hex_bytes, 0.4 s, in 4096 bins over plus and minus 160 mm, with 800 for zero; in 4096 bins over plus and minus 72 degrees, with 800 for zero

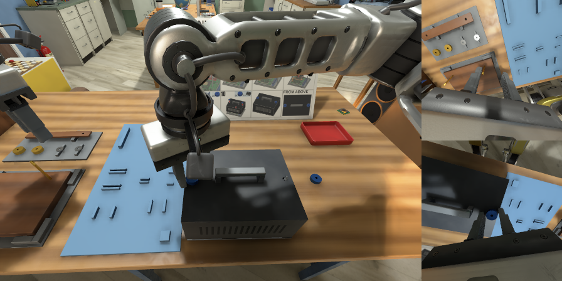R -33 268 183, -1 100 0, -88 -1 -47, 30. L -334 224 257, 0 100 -1, 87 0 -49, 44. Base. Head -6 45. Camera 371, 0 70 71, 100 0 0

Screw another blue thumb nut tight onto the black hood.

7F97FA7FF7FE804310B978008008008008008009A2800800800800800
